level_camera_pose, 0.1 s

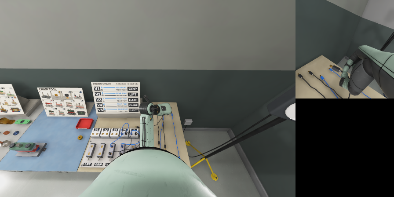R 121 668 453, 5 94 32, 97 -12 19, 0, tips 23 46 130, 25 61 131, 8 54 75, -13 51 68. Base. Head 0 49. Camera 903, 0 75 66, 100 0 0
R530667363505594532597488519000t500500500i500500500m500500500r500500500 B500500500 E500500

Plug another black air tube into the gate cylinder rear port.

R525662363505595531593484533000t502518489i504483488r500501500
